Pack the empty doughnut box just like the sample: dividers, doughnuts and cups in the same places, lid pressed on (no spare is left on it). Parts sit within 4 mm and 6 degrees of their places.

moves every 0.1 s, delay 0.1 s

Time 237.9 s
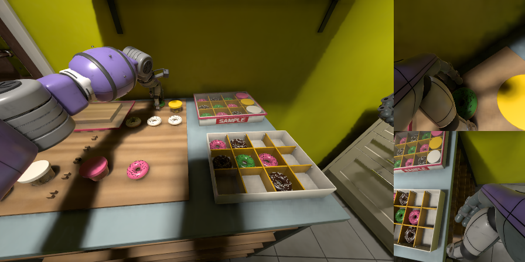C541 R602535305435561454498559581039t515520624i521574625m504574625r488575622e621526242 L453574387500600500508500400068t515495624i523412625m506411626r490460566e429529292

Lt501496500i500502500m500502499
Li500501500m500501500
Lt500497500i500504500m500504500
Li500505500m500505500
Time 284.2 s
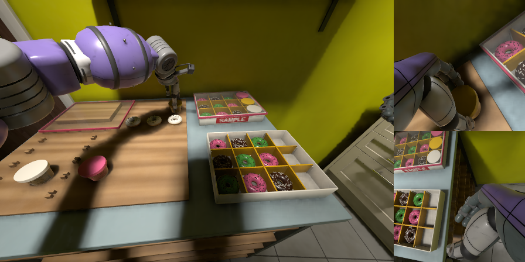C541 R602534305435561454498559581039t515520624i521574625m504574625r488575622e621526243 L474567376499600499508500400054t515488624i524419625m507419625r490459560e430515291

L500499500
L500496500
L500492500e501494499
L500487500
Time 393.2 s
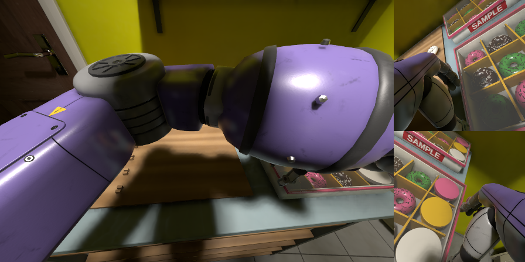C541 R612567305498600501503499600091t511494624i521600626m504602625r487602622e621523206 L543566296497600499521500402061t506490624i519414625m506415625r490459564e476520289

hold
hold
Ri507497501
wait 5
Ri507497500
R492501501i507497500 L506500501
Ri507497500
R492502501i507498500
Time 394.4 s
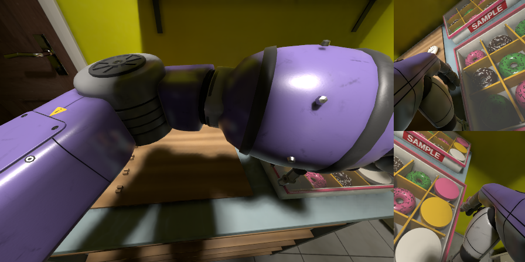C541 R612567305498600501502499600091t511495624i521600626m504602625r487602622e621523206 L543566296497600499521500402061t506490624i519414625m506415625r490459564e476520289

Ri508498499
Ri508500499 L505499500
Ri508501499
L506499500
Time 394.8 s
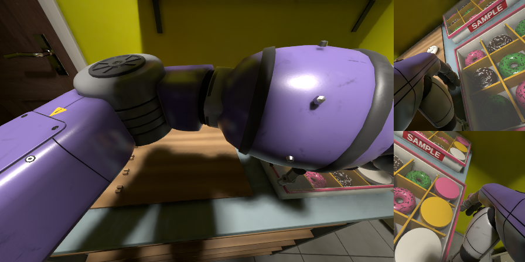C541 R612567305498600500503500600091t512496624i522602625m504602625r487602622e622523207 L543566296497600499521500402061t506490624i519414625m506415625r490459564e476520289

R492500501
hold
hold
Ri507499501
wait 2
L505499500
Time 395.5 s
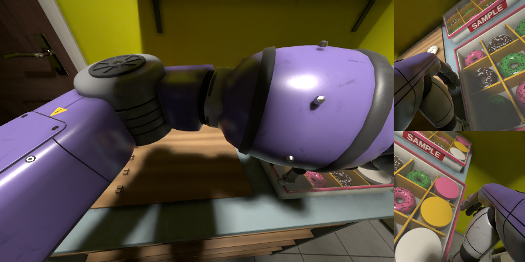C541 R612567305498600500502500600091t512496624i521603625m504602625r487602622e622523207 L543566296497600499521500402061t506490624i519414625m506415625r490459564e476520289

R493501500i506498500 L504499500
Ri506498501
R494502501 L504500499
R494502501 L504501499
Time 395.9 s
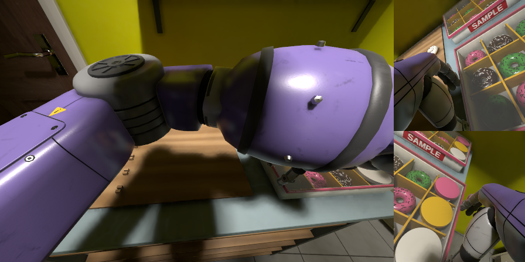C541 R612568305498600500502500600091t512496624i522603625m504602625r487602622e622523207 L542566296497600499521500402061t507490624i520414625m506415625r490459564e476520289

R494501500500499500500i506497501 L504501500
R494501500 L504501500
R495501500i505498500 L503501500
R495502500i504498500 L503501500
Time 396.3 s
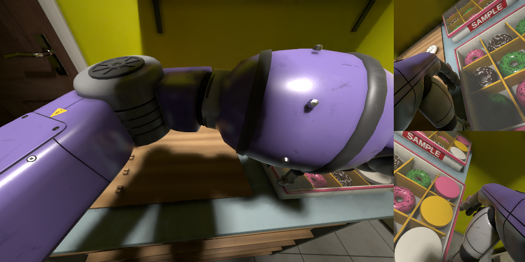C541 R612568305499600500502500600091t513496624i523602626m504602625r487602622e622523207 L542567296497600499521500402061t508490624i520414625m506415625r490459564e476521290

Ri504498500
hold
Ri503500499
Ri503500499
R495501500t509501501i503501499
Ri503502498 L503500499
Ri503503498
Rt509501500i503505497
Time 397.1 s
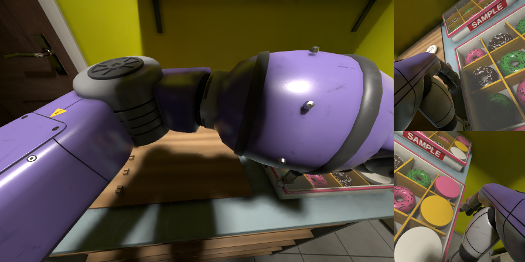C541 R612568305499600500502500600092t513494624i522601626m504602625r487602622e622523207 L542567296498600499521500402061t508490624i521414625m506415625r490459564e475521290

Ri503506497
Ri503507496
R496501500i503507496
R497501500i503506496 L503500500e500495499
R498501501t509499500i503505498 L502500500
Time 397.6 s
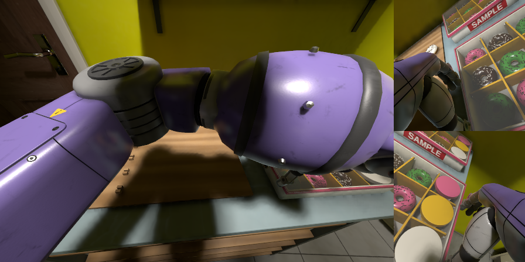C541 R612569305499600500502500600092t513496624i522604623m504602625r487602622e622523207 L542567296498600499521500402061t509490624i521414625m506415625r490459564e475520290

R499501501t508499500i502504499 L500500500e496490500
R500501501i502503500 L498500500
R502499501i501500501 L498499499e497490499
R502499501e500498500 L498499499
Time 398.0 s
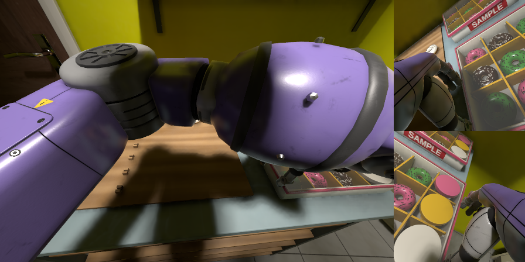C541 R613568305498600500501501600093t516496624i523607623m504602625r487602622e622522207 L541567296498600499520500402061t512490624i523415625m506415625r490459564e474516289

Rt504500500i499497502 Le497493500
Ri498496502 Lt502500500
Rt502500500i498496502 L500499501
hold
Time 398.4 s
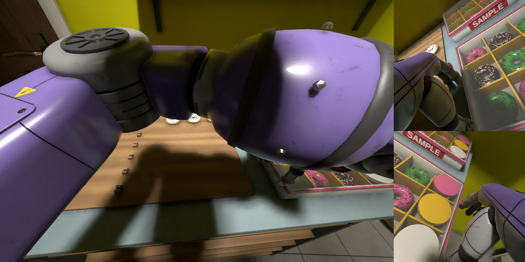C541 R614567305498600500501500600092t518495624i522604625m504602625r487602622e622523207 L541566295498600500520500402060t513490624i524415625m506415625r490459564e473514289

R500501500t502500500
R502501500t501500500 L498500500e498495500
R503499500 L496499500
R504497501 L495496500t501501500i500499500r500501502e494489499
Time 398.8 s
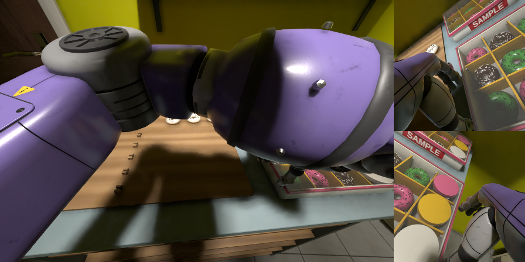C541 R614568305498600500501500600091t518495624i521601626m504602625r487602622e622523207 L540566295498600499520500402061t514491624i524415625m506415625r490459564e473513289

R505494501t498498501 L496493500e495486498
R503491500t497497500 L498491501r500500501e497484496
R500489499t497499500i500500499m500499500r500499500 L501491502
R497490500 L504493505500501500500
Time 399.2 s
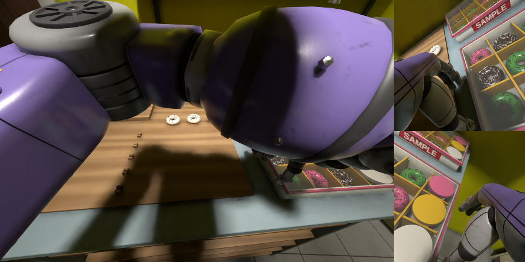C541 R615564305498600500501500600094t516492624i521600626m504602625r487602622e622523207 L539563295498600500520500402062t515491624i524415625m506415625r490460566e472507288

R495491502t500504500i500500499m500496500r500497500 L506494507500502500500
R492496503i500502499 L506499507500502500500
R491499503m500495500r500496500 L507500508500502499500
R490500503t500502500r500496500 L507500508500502499500
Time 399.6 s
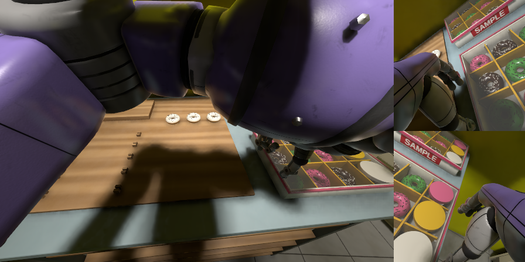C541 R613561306498600500501500600085t515496625i521596627m504598625r487599622e622523208 L541561298499600499518500402062t515491624i524415625m506415625r490460566e472506287

R489500503t500504500i500499498m500495500r500495500 L507500508i500501500
R489499503t500502500i500499499m500499500r500498500 L507500508500502500500
R490499504t500513501i499500500m500496500r500498500 L508500508
R490500504500500499500t500502500i500503499m500496500r500497500 L507500508500502499500
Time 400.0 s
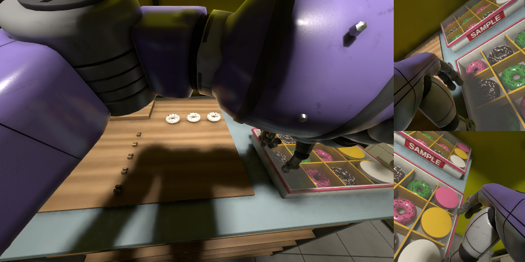C541 R608560307498600500501500600079t515500625i521594626m504594625r487594622e622523210 L544560302499600499515499401061t515491624i524415625m506415625r490460566e474507287

R490501504t500502500i500496499m500495500r500495500 L508501507m500501500
R490501503t500500499i500493499m500495500r500495500 L508501508501502499500e504498498
R490502503i500491499m500495500r500495500 L508502507
R490503503t500503500i500497500m500496500r500495500 L506503507500501500500
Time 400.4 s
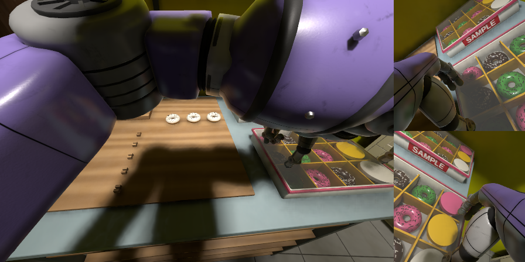C541 R604561308499600500502500600069t515505625i521590626m504588625r487589622e623523213 L548561305500600500513500401061t515491624i524415625m506416625r490460566e476507286

R492504503t500504500i500496500 L505504506500501500500
R497504501t500508500i500497500m500498500 L503504503
R500503500t499500500i500501500m500499500 L501503500
Rt500502500i500499500m500499500
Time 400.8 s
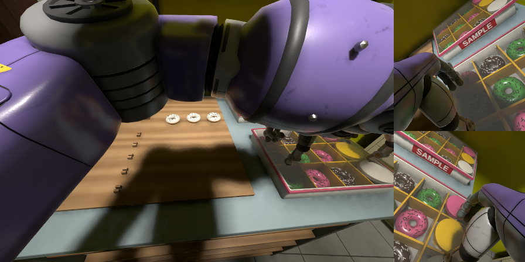C541 R602563309499600500501500600059t515511625i521585626m504584625r487585622e623523214 L550563307500600500512500401061t515491624i524415625m506416625r490460566e477508286

Rt500498500m500501500
hold
Rt500499500
R500501500 L500502500
R500504500 L500504500
R500507500 L500507500t500499500
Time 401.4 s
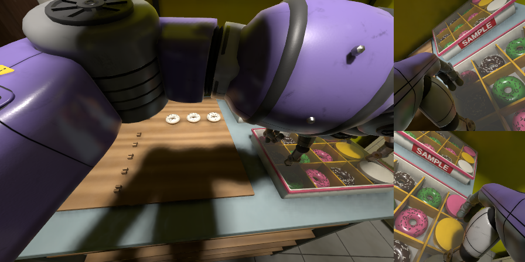C541 R602563310499600500501500600060t515509625i521585626m504585625r487585622e623523214 L549563307500600500512500401061t515491624i524416625m506416625r490460566e477509287

R500508500 L500508500
R500510500 L500509500
R500510500 L500509500t501499500m500500501
Ri501500500m500500501 L500510500
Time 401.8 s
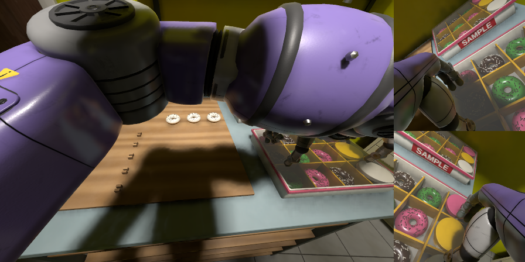C540 R602563310499600501502499600060t515509624i521584625m504584625r487585622e623523214 L550563307501600500512500401061t515491624i524415625m506416625r490460566e477509287

R500511500
Lm500499501
Rt501501500
R500512500 Lm500499502
L500511500
Lt500498501
R500511500
L500510501
R500512500t501502501m500501501
Lt500498500
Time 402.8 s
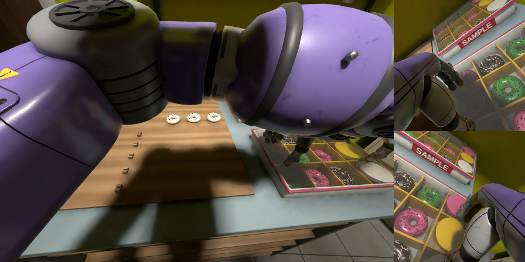C540 R602563310499600501502499600060t515509624i521584625m504584625r487585622e623523214 L550563307501600500512500401061t515491625i524416625m507416625r490460566e477509287

hold
R500511500 L500511500
Rt502502500
R500512500 Lm500498502
hold
Rt502503500
Ri500500499m501501501
hold
R500511500 L500510501t500497500
R500510500i500500501m500501501 L501509501m499498501
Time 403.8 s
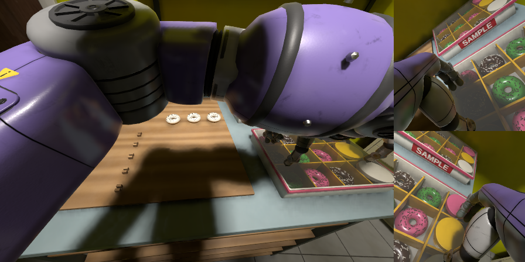C540 R602563310500600501502499600060t515509624i521584625m504584625r487585622e623523214 L550563307500600501512501401061t515491625i524416625m507416625r490460566e477509287

R499508500 L501506501
R499504500 L500502501t500497500
R501500500 L499499501
R503498500t501502501 L496497501t500499500
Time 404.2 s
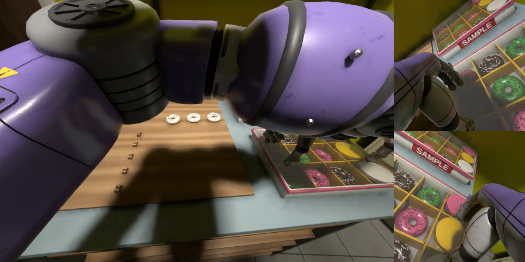C541 R602563309499600500501500600058t516511624i521584626m504584625r487585622e623523213 L549563307500600500511500401059t515489624i524416625m506415626r490460566e477509287

R506497501t499499500 L494496500t500501500
R509497501t499498500 L493497499499499500500t500502500m500501499
R510499501m500499500 L492499499499498500500
R510501500 L491501500
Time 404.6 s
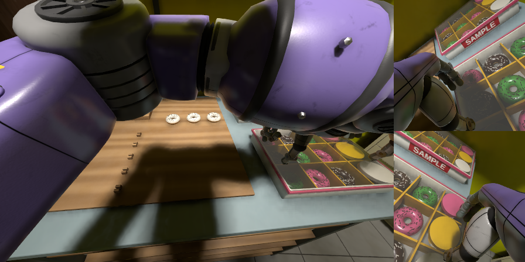C541 R605562310499600500501500600060t516510625i521584626m504585626r487585622e623522213 L546562306500600499513499401060t515490624i524416625m506415626r490460566e474508287

R510501500500501499500 L490501500500498500500
R510501500m500500499 L490501500
R510501499 L491502499500499500500e493496501
R510501499 L490501499500498500500
